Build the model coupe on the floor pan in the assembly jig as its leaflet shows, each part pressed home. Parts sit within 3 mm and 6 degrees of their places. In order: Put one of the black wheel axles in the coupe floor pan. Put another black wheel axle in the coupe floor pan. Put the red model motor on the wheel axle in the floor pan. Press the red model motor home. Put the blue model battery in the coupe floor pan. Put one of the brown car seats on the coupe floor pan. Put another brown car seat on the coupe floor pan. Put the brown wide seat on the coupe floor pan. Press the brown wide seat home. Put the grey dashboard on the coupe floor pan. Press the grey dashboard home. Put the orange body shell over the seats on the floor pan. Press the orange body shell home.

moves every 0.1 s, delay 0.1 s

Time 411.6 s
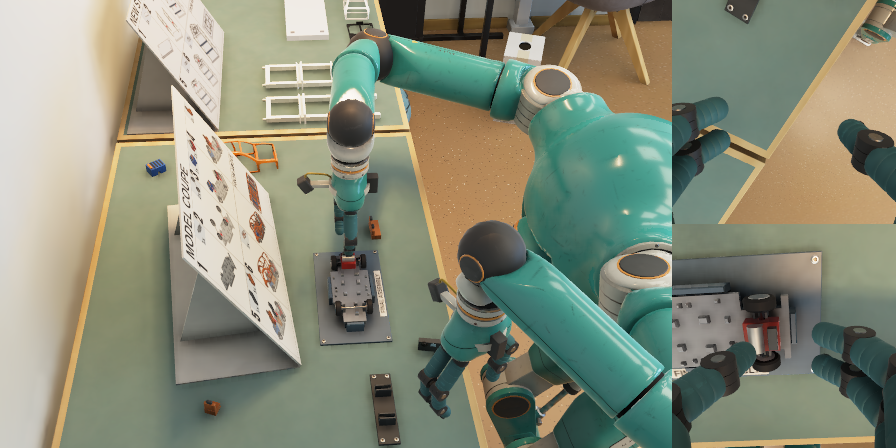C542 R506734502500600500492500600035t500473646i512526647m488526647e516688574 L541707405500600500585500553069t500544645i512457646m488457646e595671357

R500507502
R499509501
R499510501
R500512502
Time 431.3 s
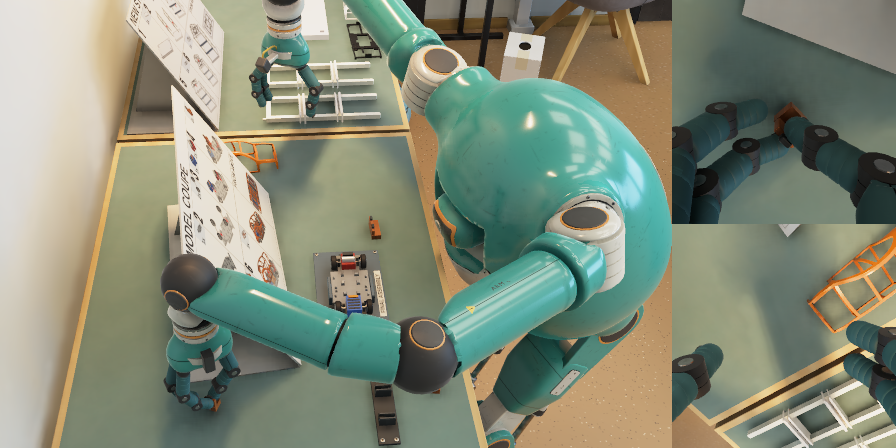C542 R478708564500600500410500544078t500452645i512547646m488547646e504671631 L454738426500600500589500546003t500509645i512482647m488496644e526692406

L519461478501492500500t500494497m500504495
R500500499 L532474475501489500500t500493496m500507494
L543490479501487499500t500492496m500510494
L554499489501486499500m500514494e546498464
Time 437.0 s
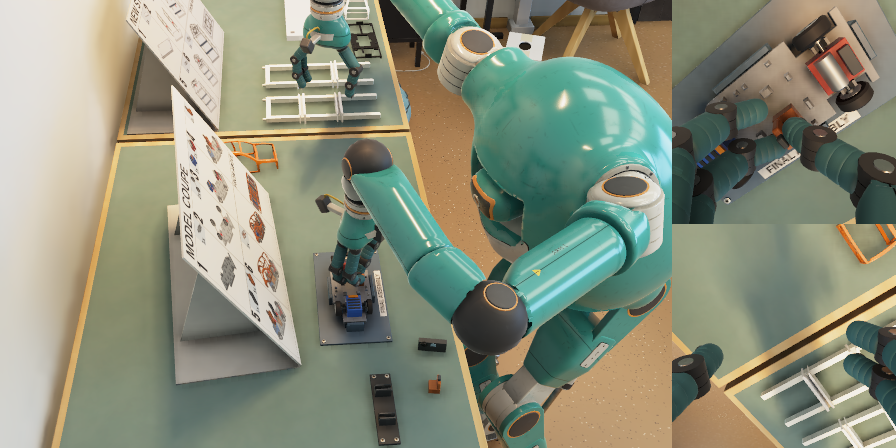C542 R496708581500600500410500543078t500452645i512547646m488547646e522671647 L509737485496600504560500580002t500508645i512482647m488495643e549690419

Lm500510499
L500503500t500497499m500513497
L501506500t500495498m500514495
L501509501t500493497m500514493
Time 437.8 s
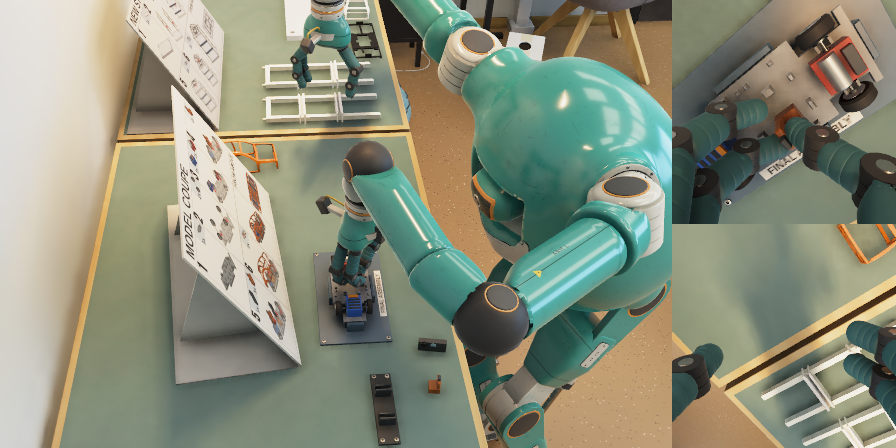C542 R496708581500600500410500543078t500452645i512547646m488547646e522670647 L509737485495600504560500580003t500509645i512482647m488496644e549690418

L500506501t500494499m500503495
L500502500t500495500m500507495
L500501499t500496501m500511496
Lt500497501m500514497
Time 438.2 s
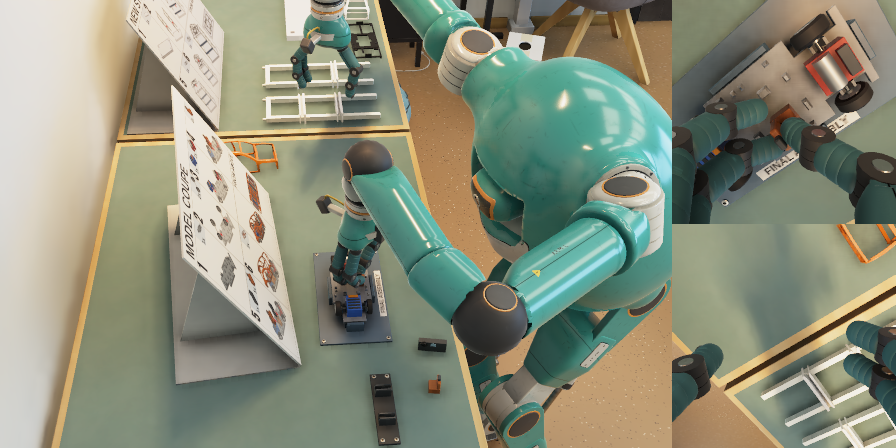C542 R496708581500600500410500543078t500452645i512547646m488547646e522671647 L509737486496600504560499580002t500506644i512482647m488493642e549690419

hold
hold
hold
Lt500510500m500491501
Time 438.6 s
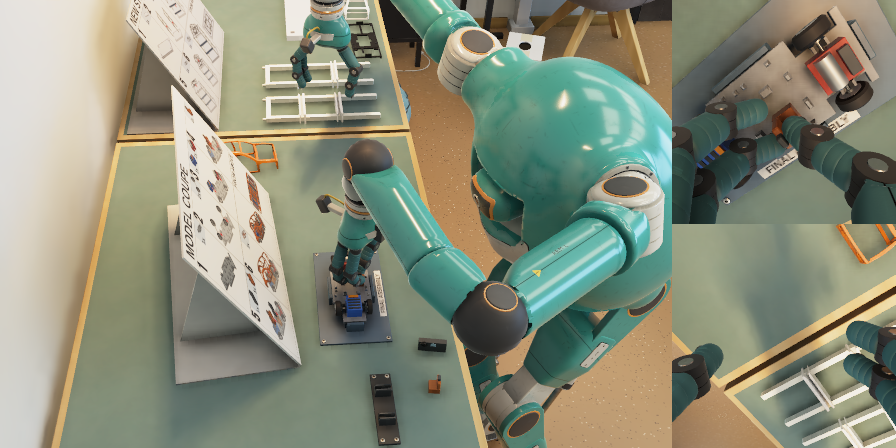C542 R496708581500600500410500543078t500452645i512547646m488547646e522671647 L509737485496600504560500580002t500507647i512482647m488495645e549690419

Lt500515499m500487500
Lt500513497m500489499
Lt500515498m500487500
Lt500508500m500496501
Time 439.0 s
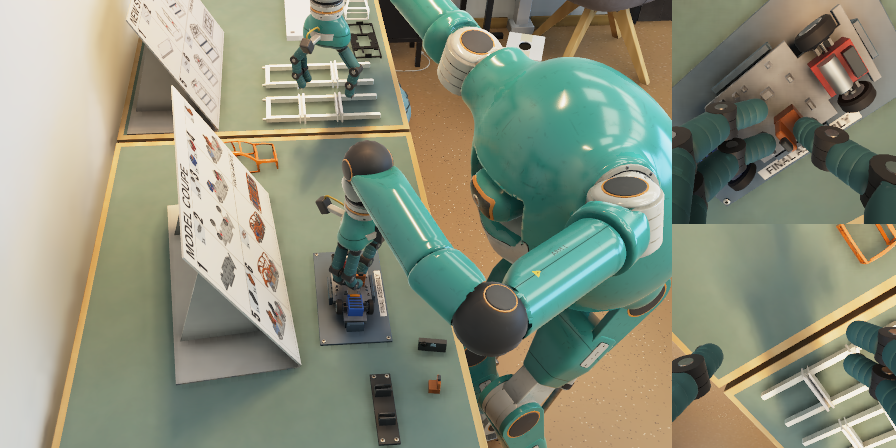C542 R496708581500600500410500543078t500452645i512547646m488547646e522671647 L509738485496600504560500580017t500518645i512482647m488486645e549690419

Lt500499501m500500502
Lt500494502
Lt500493501
hold
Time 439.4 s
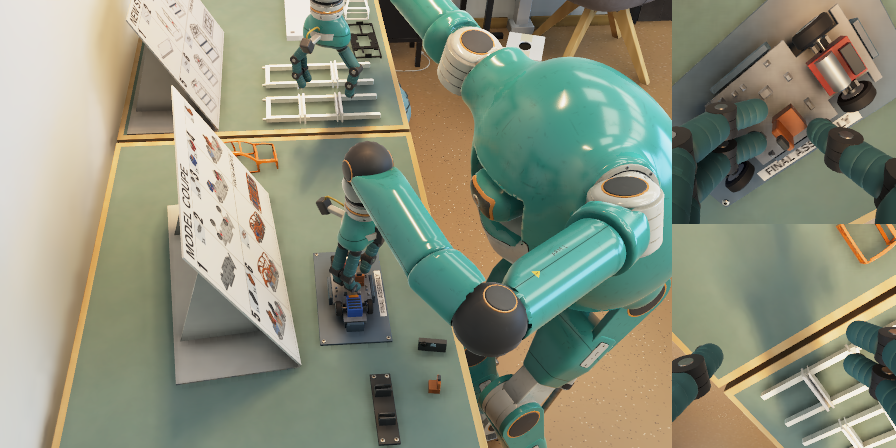C542 R496708581500600500410500543078t500452645i512547646m488547646e522671647 L509738485496600504560500580023t500522645i512482647m488482646e549690419

hold
Lt500497499
Lt500497499
L499498500t500501500m500499501
L499487500t500503500m500499500
L500474499t500503500m500499500
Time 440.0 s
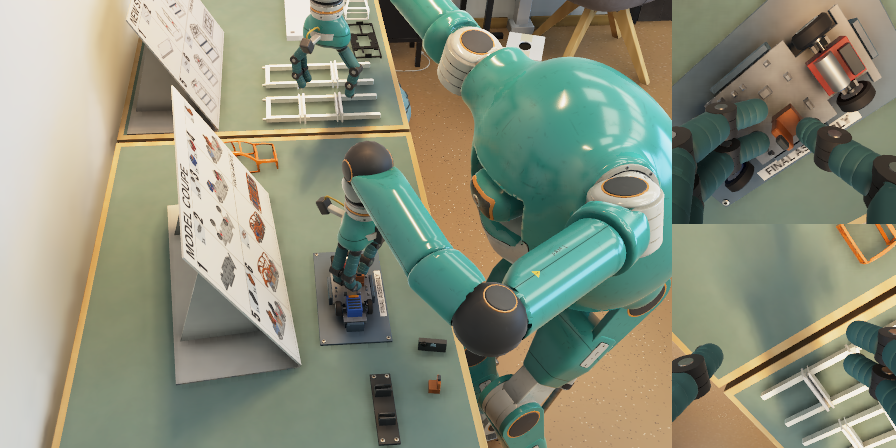C542 R496708581500600500410500543078t500452645i512547646m488547646e522671647 L509737485496600504560500580017t500517645i512482647m488483646e549690419

L504468494499495499500
L509471485499487498500
L518482469499473498500e526483479
L529494453499459497500
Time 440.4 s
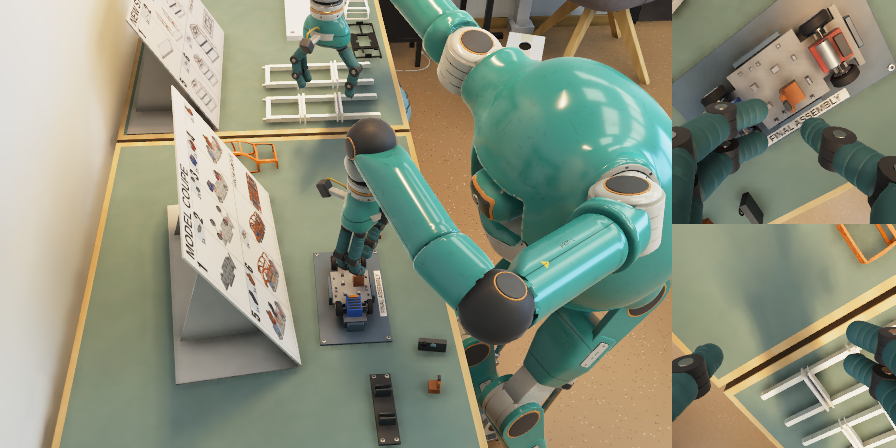C542 R496708581500600500410500543078t500452645i512547646m488547646e522671647 L511725482497600503552499585020t500519645i512482647m488482646e551683418

L535499444499451497500
L536501441499449497500
L536502442499449498500
L535505444499450499500
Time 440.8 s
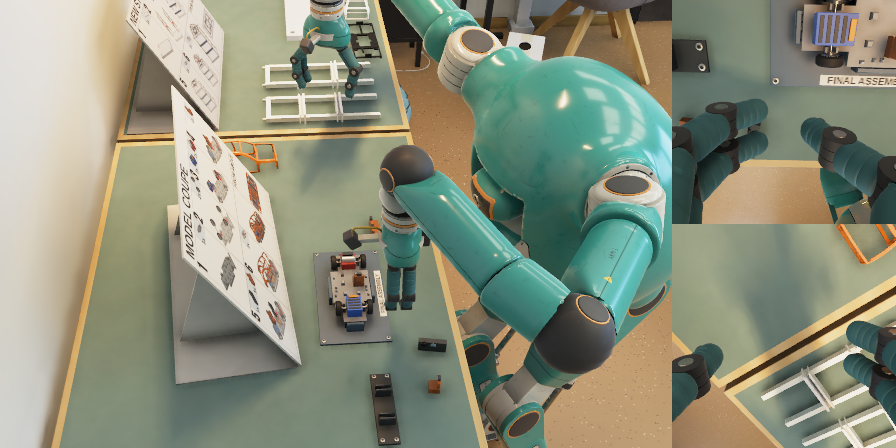C542 R496708580500600500410500543078t500452645i512547646m488547646e522670647 L525724459499600500485499599021t500519645i512482647m488482646e574679402

L529510454499459499500
L521513467500471499500
L510509483500485500500
L502503495499495500500
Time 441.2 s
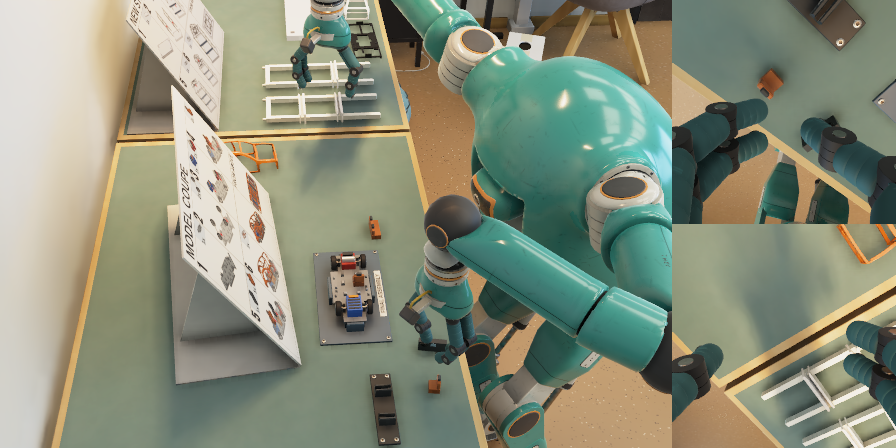C542 R496708580500600500410500543078t500452645i512547646m488547646e522670648 L538728438500600500430500572021t500519645i512482647m488482646e599678396

hold
L500500500
L500503499500501500500
L498515496500504500500
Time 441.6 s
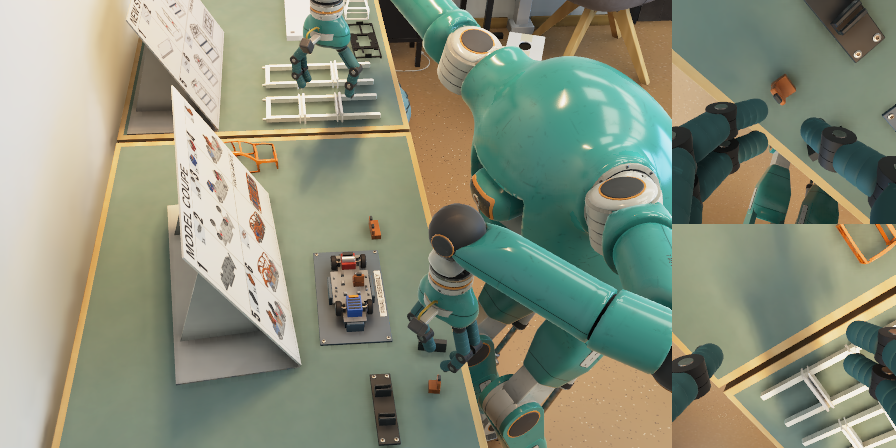C542 R496708581500600500410500543078t500452645i512547646m488547646e522670647 L538728437500600499427500568021t500519645i512482647m488482646e600678395

L497528493501507500500
L498531494501506500500
L500526497e502505499
L500515500e500501500
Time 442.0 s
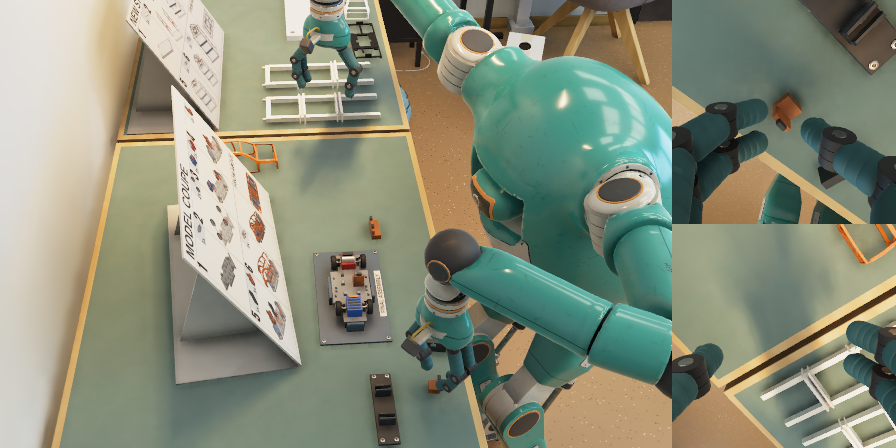C542 R496708580500600500410500543078t500452645i512547646m488547646e522670647 L537738434500600501432500574021t500519645i512482647m488482646e601681395

hold
L500500500
hold
Lt500492500m500509500
Lt500488500m500515497
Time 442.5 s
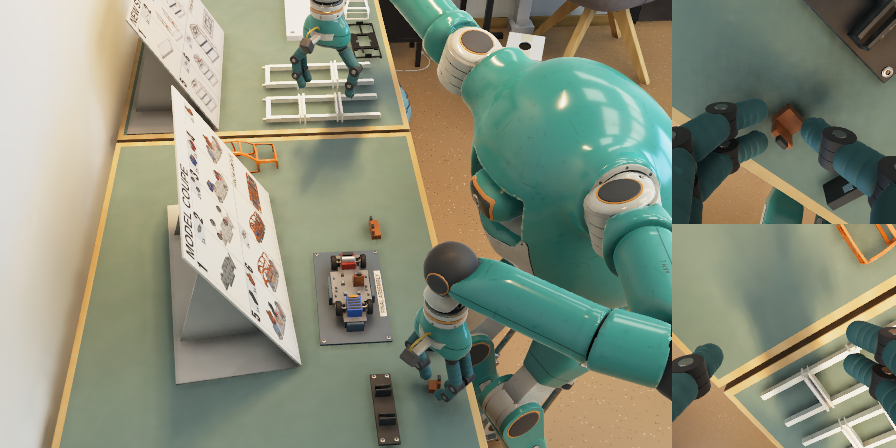C542 R496708581500600500410500543078t500452645i512547646m488547646e522671647 L537742434500600500433500574021t500519645i512482647m488482646e601681395

hold
hold
Lt500496499m500506498
Lt500495498m500508496
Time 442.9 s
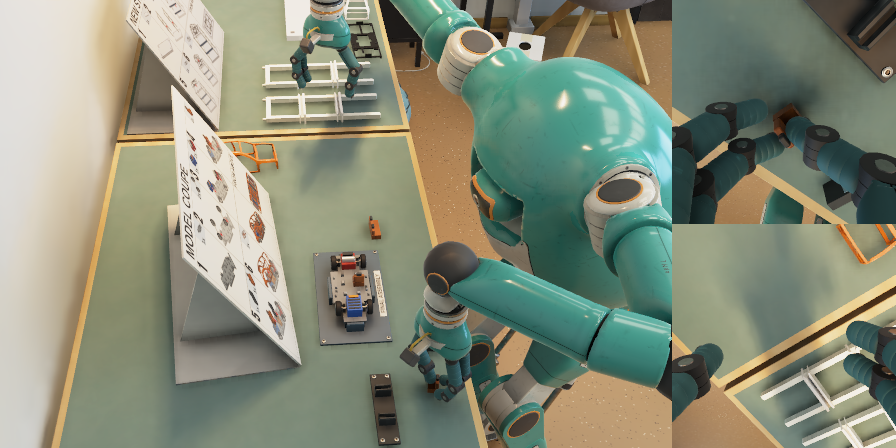C542 R496708581500600500410500543078t500452645i512547646m488547646e522671647 L537742434500600500433500574005t500510646i512482647m488494645e601681395

Lt500493497m500512494
Lt500491496m500514492
Lt500490494m500516490
Lt500489493m500517489
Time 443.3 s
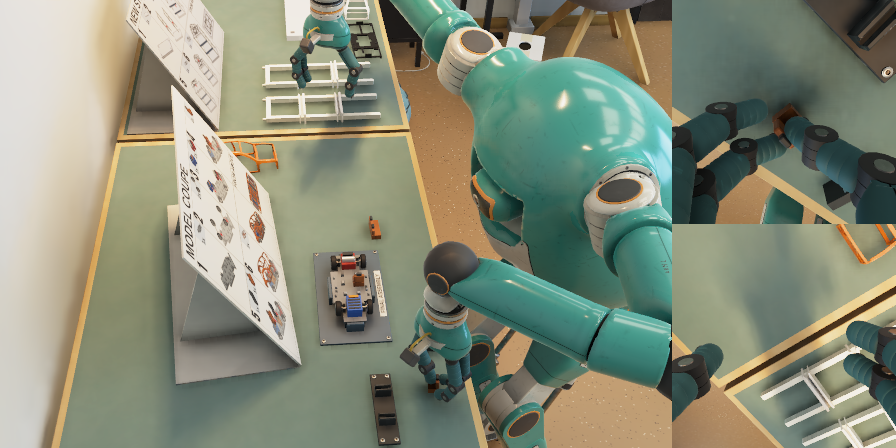C542 R496708581500600500410500543078t500452645i512547646m488547646e522671647 L537742434500600500433500574004t500509645i512482647m488495644e601681395

Lt500488493m500518489
hold
hold
L500488500
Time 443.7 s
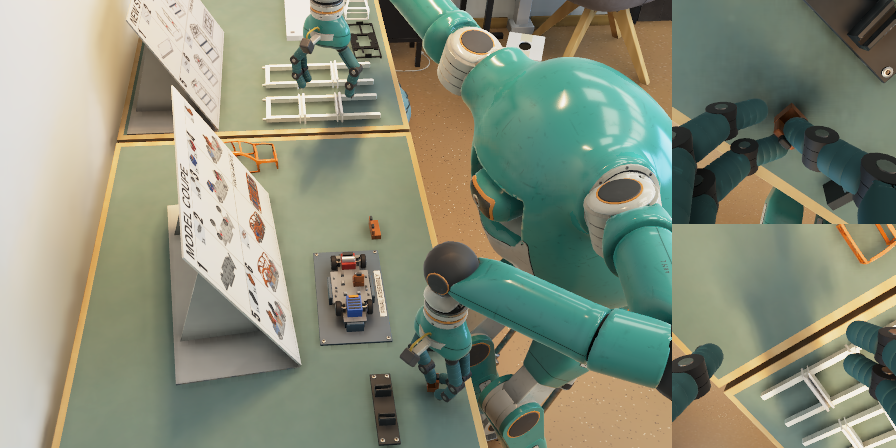C542 R496708581500600500410500543078t500452645i512547646m488547646e522671647 L537742434500600500433500574003t500508644i512482647m488496643e601681395

L498473502500501500500
L492460511499509500500
L484455523499519500500
L473464536500530500500e450494511
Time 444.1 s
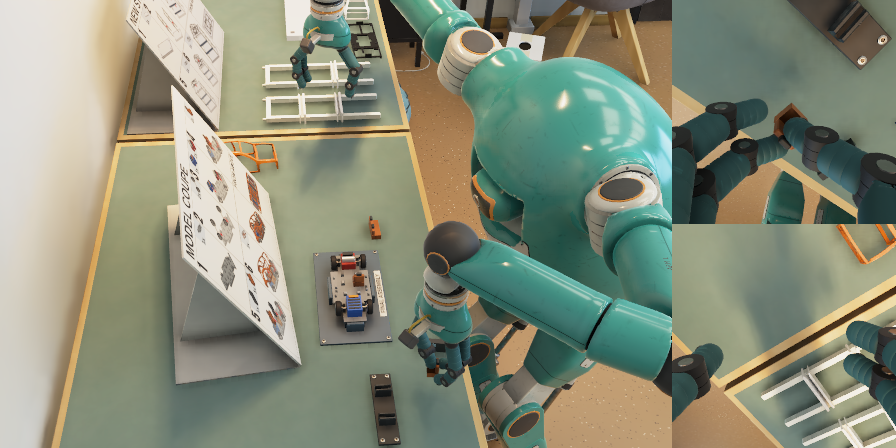C542 R496708580500600500410500543078t500452645i512547646m488547646e522671647 L536731436500600500437500578003t500508644i512482647m488496643e599679395

L466479546500539500500e438497518
L463491551499543500500
L462498553499544500500
L462500553500544500500
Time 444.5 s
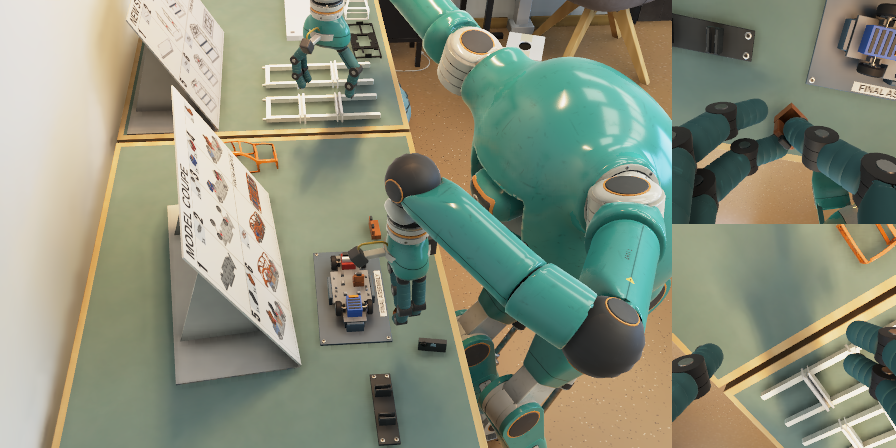C542 R496708581500600500410500543078t500452645i512547646m488547646e522671647 L522720456500600499487501599003t500508644i512482647m488496643e573678403

L463500551500543500500e451494538
L467500546500538500500e461490537
L472503538500532501500e470496531
L483516523501520501500e481509519
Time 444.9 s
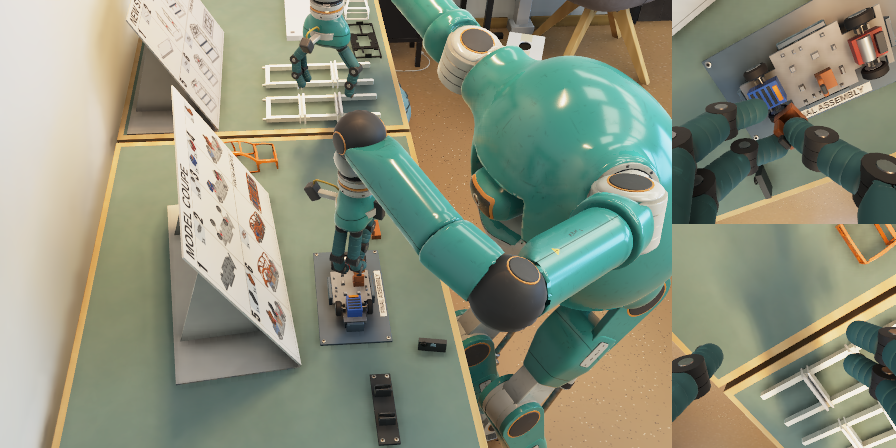C542 R496707581500600500410500543078t500452645i512547646m488547646e522670647 L506720478500600498549501587003t500508644i512482647m488496643e550677420

L492526510501509501500
L498531502
L500527500
L500515500500500500500
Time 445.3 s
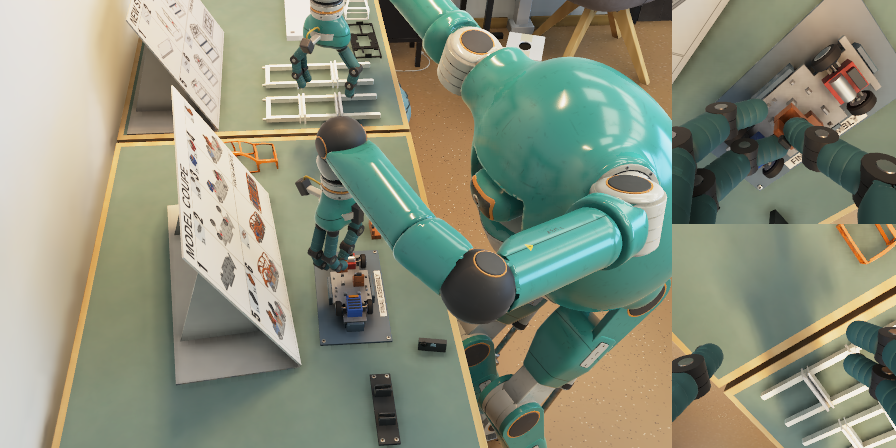C542 R496708580500600500410500543078t500452645i512547646m488547646e522671647 L502730485500600499565501576003t500508644i512482647m488496643e545683424

L501505500
hold
hold
hold
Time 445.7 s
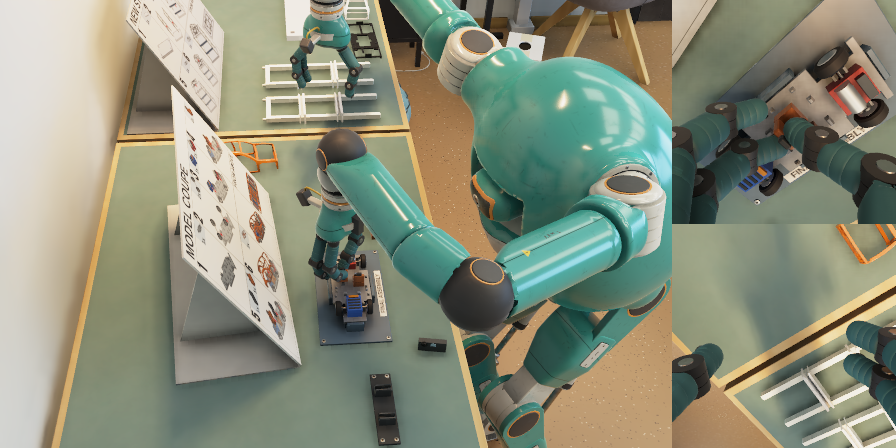C542 R496708581500600500410500543078t500452645i512547646m488547646e522671647 L502734485500600499565501576003t500508644i512482647m488496643e545685424

hold
L500502500500502501500
L500504500501504501500
L500503500
L500502500
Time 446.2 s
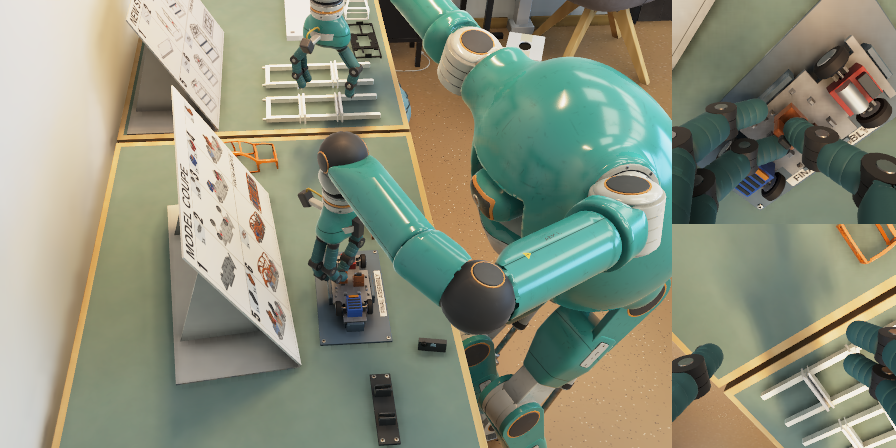C542 R496708581500600500410500543078t500452645i512547646m488547646e522671647 L502735485499600500567501574003t500508644i512482647m488496643e545686423

L500503501
L501503500
L501503500
L500504500
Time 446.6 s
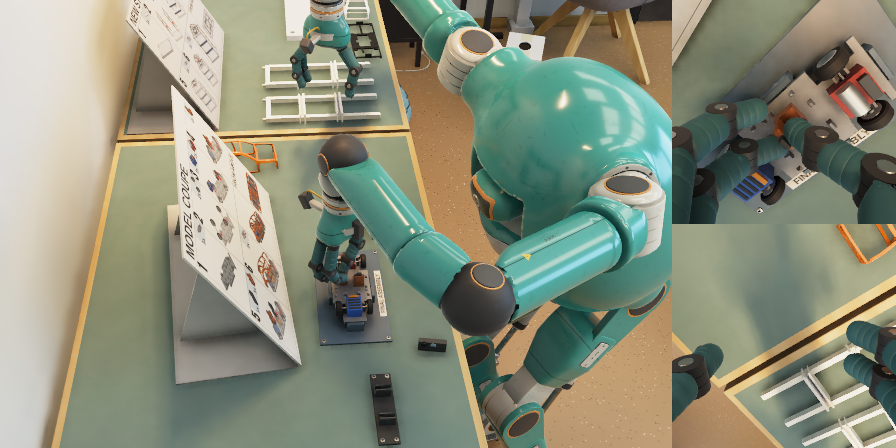C542 R496708581500600500410500543078t500452645i512547646m488547646e522671647 L502736485499600500567501574003t500508644i512482647m488496643e545686423

hold
Lt500498501m500503500
Lt500498502m500504500
Lt500497502m500505499
